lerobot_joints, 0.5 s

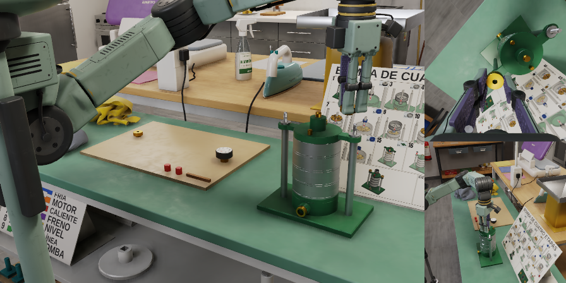R joints 14 117 85 67 66 104 -42, 588 -452 258, 0 1 -100, 68 73 1, 27. Torso joints 619. Base. Camera -210 -719 495, 75 55 -36, 58 -81 -4
{"j1.pos": 14.0, "j2.pos": 117.1, "j3.pos": 85.5, "j4.pos": 67.3, "j5.pos": 66.4, "j6.pos": 104.4, "j7.pos": -42.3, "grip.pos": 23, "t1.pos": 618.9, "forward.pos": 0.0, "left.pos": 0.0, "turn_left.pos": 0.0}

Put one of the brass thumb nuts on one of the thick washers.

{"j1.pos": 13.7, "j2.pos": 116.3, "j3.pos": 85.8, "j4.pos": 67.9, "j5.pos": 66.8, "j6.pos": 103.3, "j7.pos": -42.3, "grip.pos": 16, "t1.pos": 618.9, "forward.pos": 0.0, "left.pos": 0.1, "turn_left.pos": 0.0}
